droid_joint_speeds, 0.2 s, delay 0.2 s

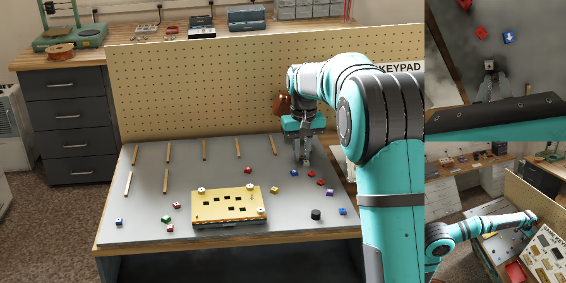R joints 24 29 82 0 69 -5, 844 -347 761, 0 1 -100, 32 95 1, 17. Base. Camera -30 287 1412, 81 -34 -49, -42 -91 -6

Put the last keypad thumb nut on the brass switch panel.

[-0.01, -0.03, -0.04, -0.01, 0.06, -0.39, 0.88, 0.000, 0.000, 0.00]
